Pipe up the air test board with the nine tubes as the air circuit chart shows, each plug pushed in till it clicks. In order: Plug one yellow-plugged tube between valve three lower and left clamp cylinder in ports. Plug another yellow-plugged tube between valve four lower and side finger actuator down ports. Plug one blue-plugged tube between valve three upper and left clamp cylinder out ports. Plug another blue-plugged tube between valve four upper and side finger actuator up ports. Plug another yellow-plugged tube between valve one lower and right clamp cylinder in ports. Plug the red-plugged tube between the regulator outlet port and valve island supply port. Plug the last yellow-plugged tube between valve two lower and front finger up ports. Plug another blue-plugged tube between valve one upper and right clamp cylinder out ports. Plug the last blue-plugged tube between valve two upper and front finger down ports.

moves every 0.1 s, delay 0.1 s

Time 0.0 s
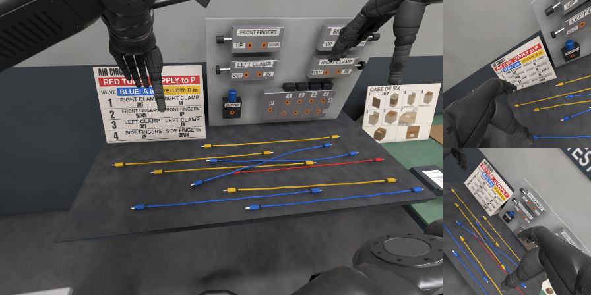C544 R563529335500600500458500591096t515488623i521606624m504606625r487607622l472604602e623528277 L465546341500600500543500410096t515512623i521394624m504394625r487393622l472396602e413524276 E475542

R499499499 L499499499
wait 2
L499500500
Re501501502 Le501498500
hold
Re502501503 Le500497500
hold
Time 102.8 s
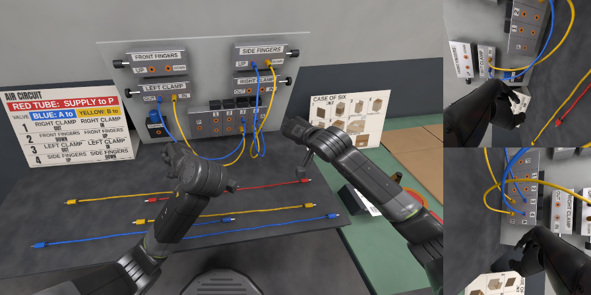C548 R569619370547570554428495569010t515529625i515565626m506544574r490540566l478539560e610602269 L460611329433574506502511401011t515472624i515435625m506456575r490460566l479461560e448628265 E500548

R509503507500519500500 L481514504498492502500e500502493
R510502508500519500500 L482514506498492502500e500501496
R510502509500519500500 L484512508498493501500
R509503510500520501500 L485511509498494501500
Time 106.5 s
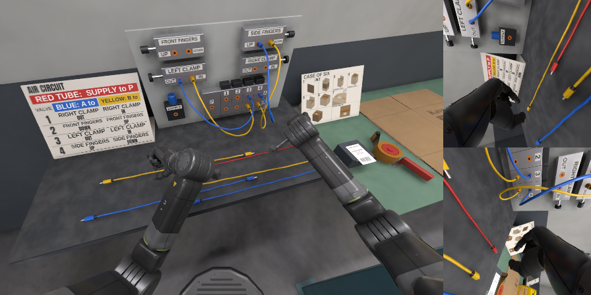C548 R578622376568571520477494597010t515529625i515565626m506544574r490540566l478539560e592609280 L447622334430570488523506403011t515472624i515435625m506456575r490460566l479461560e448629262 E500548

hold
hold
hold
hold
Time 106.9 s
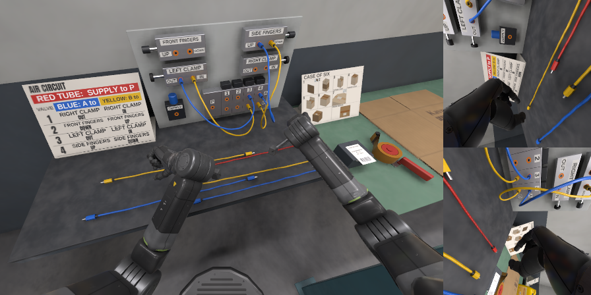C548 R579622377568571520477494597010t515529625i515565626m506544574r490540566l478539560e592609281 L447622334430570488523506403011t515472624i515435625m506456575r490460566l479461560e448629263 E500548

R498509488 L510509501e499500501
R499519478 L520519502e499499503
R511524477 L524524503e499499504
R526520485 L522521503e498498507
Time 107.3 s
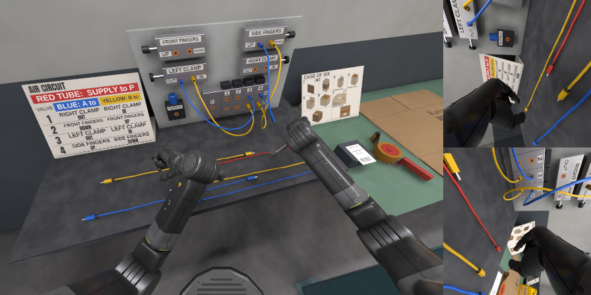C548 R578626372568571520477494597010t515529625i515565626m506544574r490540566l478539560e594611276 L451626335430570488523506403011t515472624i515435625m506456575r490460566l479461560e448629263 E500548

R540518492 L519518503e499498506
R544514497 L514514502e499498506
R531507499 L508508500e499498503
Le499499501
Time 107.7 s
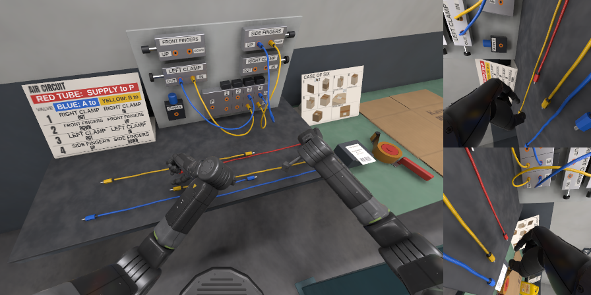C548 R592634369568571520477494597010t515529625i515565626m506544574r490540566l478539560e602611268 L459634336430570488523506403011t515472624i515435625m506456575r490460566l479461560e448628266 E500548

R499498500 L498499500
hold
hold
R499511499 L499511499
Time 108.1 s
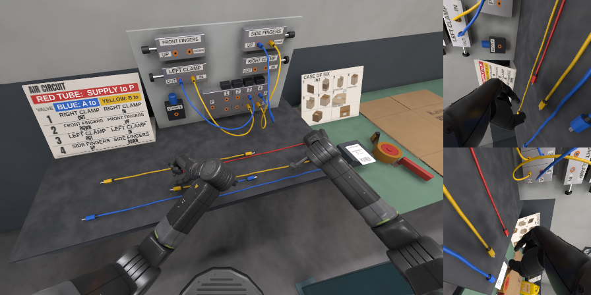C548 R595635369568571520477494597010t515529625i515565626m506544574r490540566l478539560e604610267 L459635336430570488523506403011t515472624i515435625m506456575r490460566l479461560e447628266 E500548

R499523499500499500500 L498522499
R498528499 L497527499
R498523500 L497524500
R498520500 L498521500500500499500
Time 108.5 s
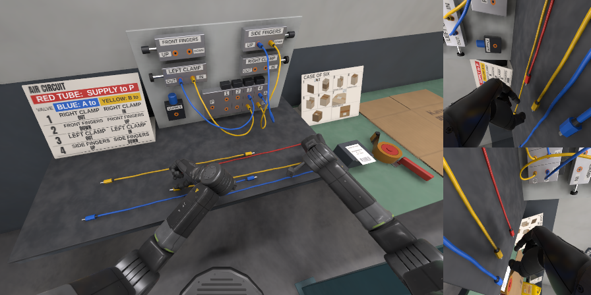C548 R595642369568571521476495597010t515529625i515565626m506544574r490540566l478539560e602612265 L459642337430570488523506403011t515472624i515435625m506456575r490460566l479461560e447629263 E500548

R499518500500499499500 L499519499
R499515499 L499515500
R499511499 L499512500
R499506499 L499506499
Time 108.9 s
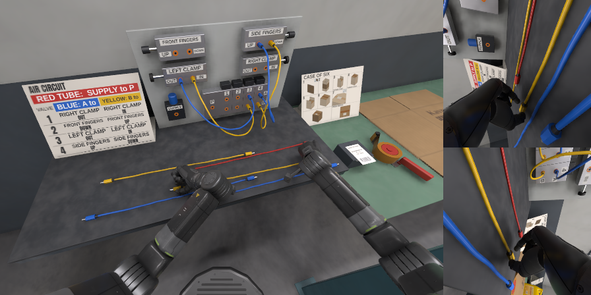C548 R595650369568570521475495597010t515529625i515565626m506544574r490540566l478539560e600614264 L459650337430571487523505403011t515472624i515435625m506456575r490460566l479461560e447630261 E500548

hold
Rt501499500 L499501499
Rt502499500
Lt503501501
Rt502505500i500494500 Lt502496500i500505500
hold
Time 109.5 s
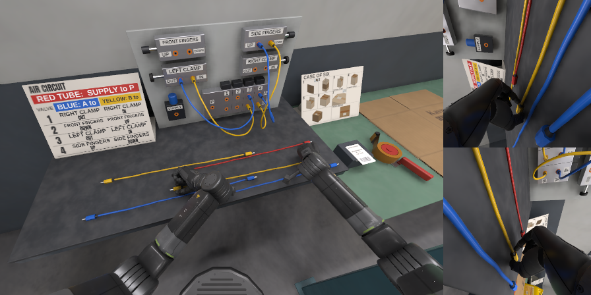C548 R595652369568570521475495597010t513529624i515565626m506544574r490540566l478539560e600614264 L459652337430571488523505403010t513471624i515435625m506456575r490460566l479461560e447630261 E500548

Ri501494500 Lt502495500i500505500
Rt502506500i501494500 Lt502495500i500505500
Rt502505499i501495499 Li501506500
Rt503514495i502485494m500500497r500500498l501500498 Lt502499500i500502500
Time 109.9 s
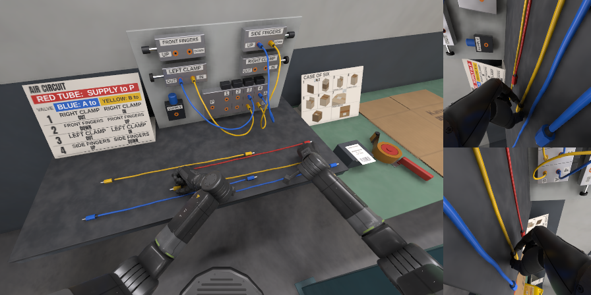C548 R595652369568570521475495597004t513532625i516560626m506544574r490540566l478539560e600614264 L459651337431571488523506403005t513468624i515440626m506457575r490460566l479461560e447630261 E500548

Rt504524491i504476489r500500497 Lt503489497i502511496m500500498r500500499l500500499
Rt504527489i505474487m500500497l501500497 Lt504479492i504520491m500500497r500500497l501500497
Ri505474488m500500497r500500497 Lt505473488i505526487
Rm500500497r500500497l501500497 Lm500500497r500500497
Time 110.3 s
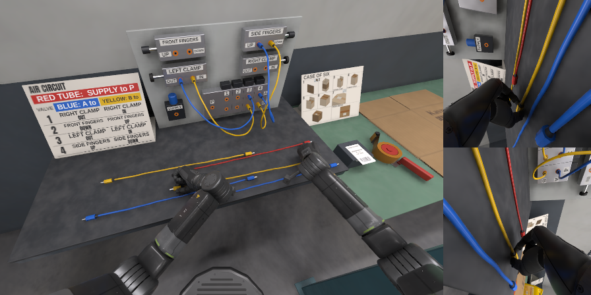C548 R595652369568570521475494597002t513534624i517557625m506544572r490540563l479539557e600614264 L459651337430571488523506403002t513466624i516442626m506456573r490460565l479461559e447630261 E500548

R499494499t505527489m500500497 L501496497t504474490i504526488m500500497r500500497l501500497
R499484498m500500497r500500497l500500498 L503486493t504475490m500500497r500500497
R499475496t505523491i504477490m500500497l500500498 L505477486t504478492i504523490m500500497r500500497
R499474494t505515495i503485494m500500497r500501497l500500498 L507475478t503485495i502516494m500500497r500500497l500500498
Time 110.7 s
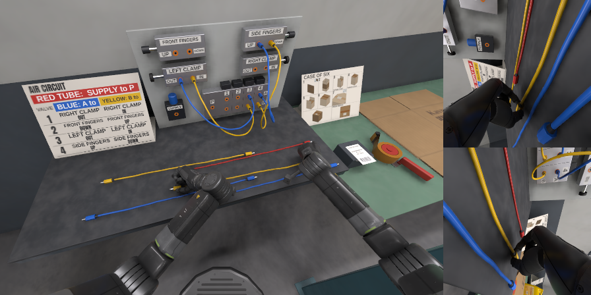C548 R595650369568570521475495597002t513534624i516557625m506544568r491540560l479539555e601614264 L459649336430571488523505403001t513465624i516442625m506456569r490460561l479461555e447630260 E500548

R498476492t504512497i501488496m500500497l500501498 L507477473t503489497i502513496m500500497l500500498
R497478493m500500497r499501498 L507478474t504486496i503515495m500500497r500499497l500500498
R492480496r499501498l500501499 L505479479t503483494i503518493m500500497l500499498
R487481499t503513496m500501498l500501499 L503480485t503479492i503520491m500500497e508501495
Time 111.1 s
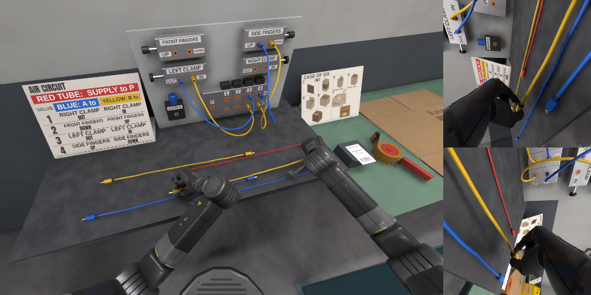C548 R594640366568570521475494597003t514533625i516558626m507544565r490541558l479540552e603612263 L462640326431571488523506403002t514466624i516442626m506456566r491460558l479461553e448631257 E500548

R482482502 L501480493t503482494i503517493m500499498r499499499e511500497
R477483504t502513496r500502499l500501499 L499480500t502487497i502512496m500499498l500499499e512499502
R473484507 L497480508r499499499e510497509
R469485509 L495481514t502487496r500498499e508495514
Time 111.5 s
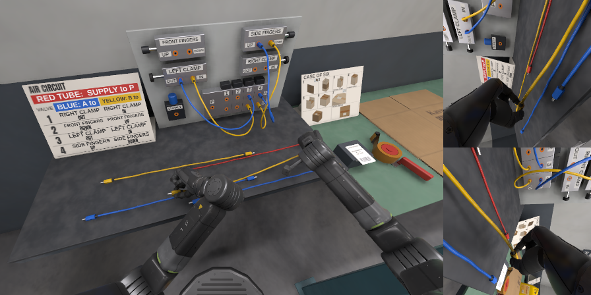C548 R588633367568570521475494597003t514533625i516558626m507545563r490542556l478541551e601612267 L463632323431571488523506403003t514466624i516442626m506455563r490459557l479459551e451631256 E500548

R473488508 L495484514l500499500
R485493504
R496497500
hold
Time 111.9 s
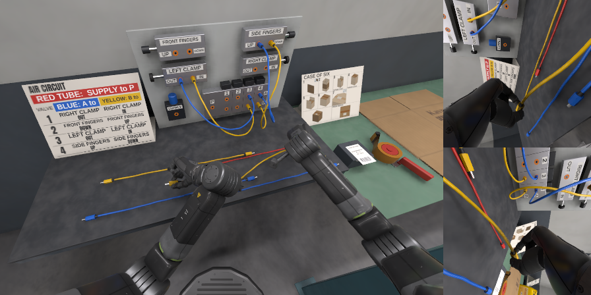C548 R579629370568570521475495597003t514533625i516558626m507545563r490543556l478542551e595613273 L462626327431571487523505403003t514466624i516441626m506455562r490457556l478458551e454629260 E500548

hold
hold
L498499500
hold
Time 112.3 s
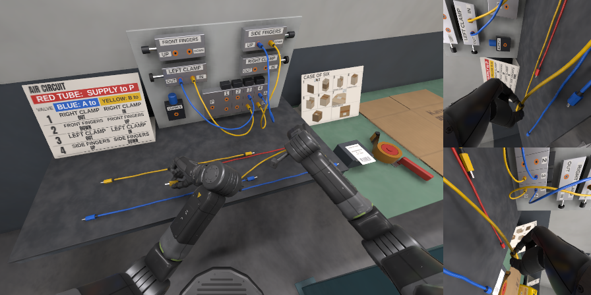C548 R579628370568570521475495597003t514533625i516558626m507545563r490543556l478542551e594613273 L462626327430571488523505403003t514466624i516441626m506455562r490457556l478458551e454629261 E500548

B503499501
B512497503
B525494507
B539492510
